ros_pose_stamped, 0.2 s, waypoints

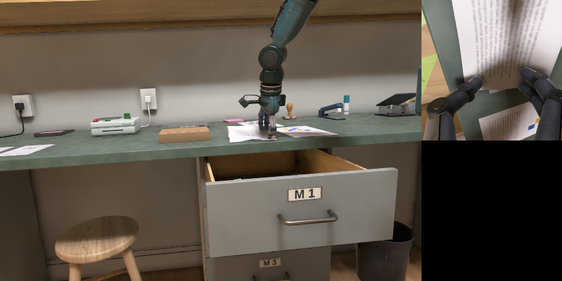R 550 295 205, 31 -2 -95, 95 0 31, 43, tips 0 -18 121, 10 39 123, -10 39 123. Camera -228 532 336, 98 -8 -18, -9 -99 -5
pose: {position: {x: 0.5500, y: 0.2950, z: 0.2047}, orientation: {x: 0.698, y: 0.698, z: 0.105, w: 0.120}}
gripper: {position: 0.0425}
thumb: {thumb_x: 0.0000, thumb_y: -0.0178, thumb_z: 0.1211}
index: {index_x: 0.0097, index_y: 0.0392, index_z: 0.1233}
middle: {middle_x: -0.0097, middle_y: 0.0391, middle_z: 0.1232}

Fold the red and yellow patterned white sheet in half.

pose: {position: {x: 0.5500, y: 0.2954, z: 0.2040}, orientation: {x: 0.698, y: 0.699, z: 0.100, w: 0.115}}
gripper: {position: 0.0448}
thumb: {thumb_x: 0.0000, thumb_y: -0.0199, thumb_z: 0.1220}
index: {index_x: 0.0097, index_y: 0.0391, index_z: 0.1228}
middle: {middle_x: -0.0097, middle_y: 0.0391, middle_z: 0.1233}
